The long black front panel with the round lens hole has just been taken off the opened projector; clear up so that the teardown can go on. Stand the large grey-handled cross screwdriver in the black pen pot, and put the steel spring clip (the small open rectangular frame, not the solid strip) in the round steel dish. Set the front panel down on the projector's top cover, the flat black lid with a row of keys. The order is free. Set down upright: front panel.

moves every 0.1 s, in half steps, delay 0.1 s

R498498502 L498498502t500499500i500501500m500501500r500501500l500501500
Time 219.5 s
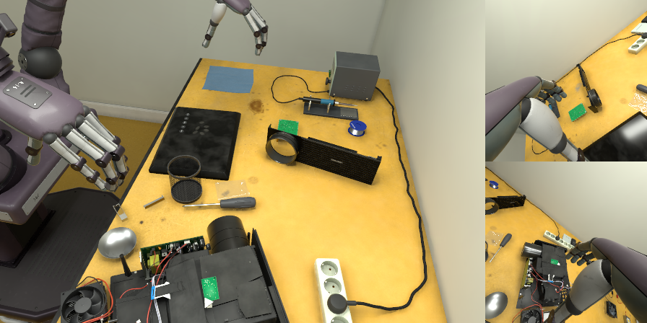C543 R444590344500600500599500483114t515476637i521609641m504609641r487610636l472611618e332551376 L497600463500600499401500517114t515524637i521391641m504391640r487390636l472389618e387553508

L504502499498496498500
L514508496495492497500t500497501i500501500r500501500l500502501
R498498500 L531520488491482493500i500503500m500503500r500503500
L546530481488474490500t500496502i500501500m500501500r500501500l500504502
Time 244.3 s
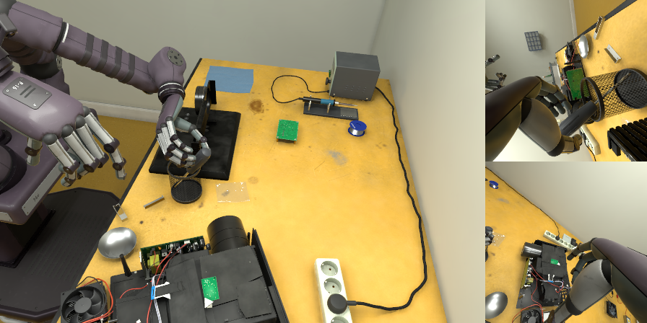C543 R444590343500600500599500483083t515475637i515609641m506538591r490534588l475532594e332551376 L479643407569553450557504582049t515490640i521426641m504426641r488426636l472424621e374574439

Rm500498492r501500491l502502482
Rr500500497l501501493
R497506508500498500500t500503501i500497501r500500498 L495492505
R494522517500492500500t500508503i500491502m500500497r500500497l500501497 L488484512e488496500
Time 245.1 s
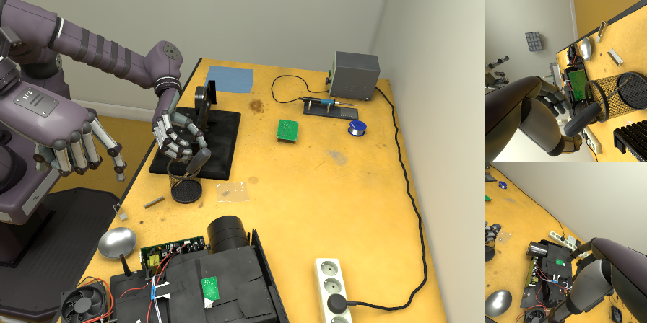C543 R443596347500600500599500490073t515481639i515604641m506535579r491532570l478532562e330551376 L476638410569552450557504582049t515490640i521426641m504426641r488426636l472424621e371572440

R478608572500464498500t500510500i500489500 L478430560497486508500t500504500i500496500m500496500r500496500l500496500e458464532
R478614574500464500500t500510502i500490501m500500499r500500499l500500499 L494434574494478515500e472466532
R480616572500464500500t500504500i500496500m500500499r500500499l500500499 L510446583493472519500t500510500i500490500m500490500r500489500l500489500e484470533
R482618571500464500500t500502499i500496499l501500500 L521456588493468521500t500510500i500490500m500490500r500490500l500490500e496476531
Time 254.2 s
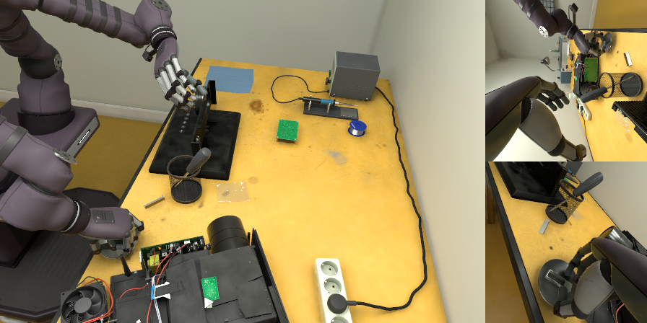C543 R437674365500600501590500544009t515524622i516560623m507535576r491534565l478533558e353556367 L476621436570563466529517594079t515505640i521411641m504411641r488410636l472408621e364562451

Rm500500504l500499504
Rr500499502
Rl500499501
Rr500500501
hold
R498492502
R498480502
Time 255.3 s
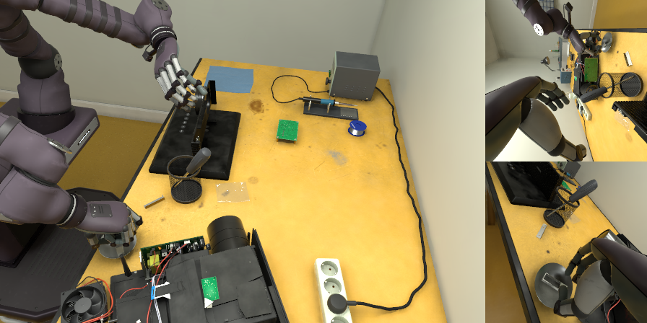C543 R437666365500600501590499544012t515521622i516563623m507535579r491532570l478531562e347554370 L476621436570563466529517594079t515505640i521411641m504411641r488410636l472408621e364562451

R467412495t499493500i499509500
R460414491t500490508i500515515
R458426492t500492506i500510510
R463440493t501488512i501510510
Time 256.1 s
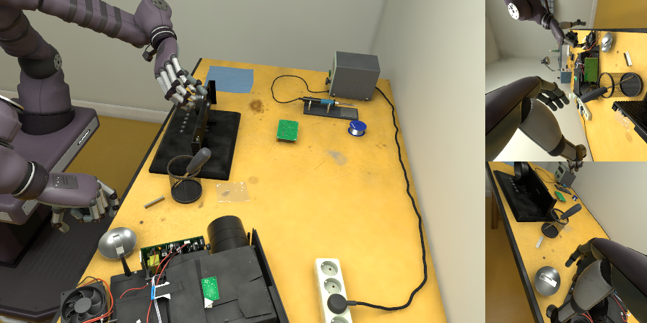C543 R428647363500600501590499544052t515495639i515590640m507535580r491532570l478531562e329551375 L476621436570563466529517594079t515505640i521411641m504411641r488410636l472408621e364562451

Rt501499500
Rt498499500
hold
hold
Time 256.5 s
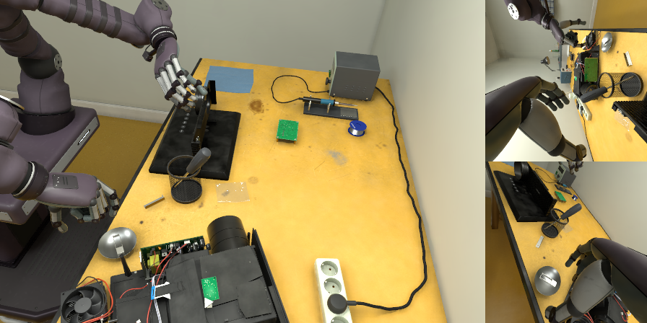C543 R428647363500600501590500544053t516494640i515590640m507535580r491532570l478531562e329551375 L476621436570563466529517594079t515505640i521411641m504411641r488410636l472408621e364562451

hold
hold
hold
hold
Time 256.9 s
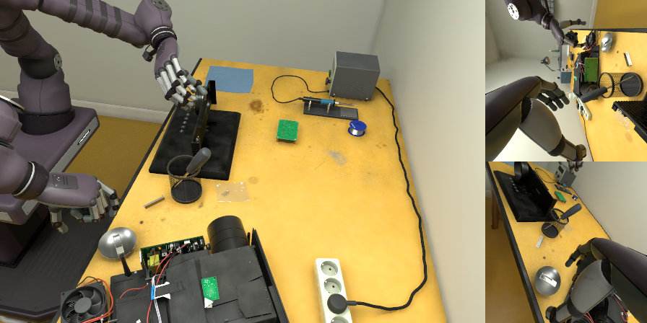C543 R428647363500600501590500544053t515494640i515590640m507535580r491532570l478531562e329551375 L476621436570563466529517594079t515505640i521411641m504411641r488410636l472408621e364562451

hold
hold
hold
hold
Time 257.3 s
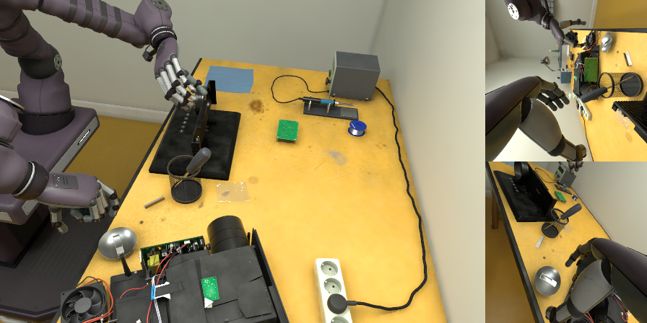C543 R428647363500600501590500544053t515494640i515590640m507535580r491532570l478531562e329551375 L476621436570563466529517594079t515505640i521411641m504411641r488410636l472408621e364562451

done
